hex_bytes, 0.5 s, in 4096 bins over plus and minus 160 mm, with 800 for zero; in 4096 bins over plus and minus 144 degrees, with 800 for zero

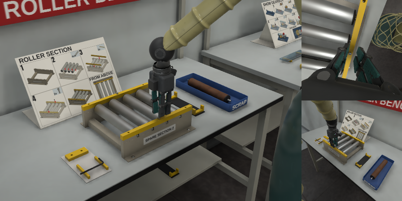R 36 646 1143, 0 100 0, 60 0 -80, 23. Camera 783, 0 47 88, 100 1 0

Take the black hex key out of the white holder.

42D8CF74279D833564CA3
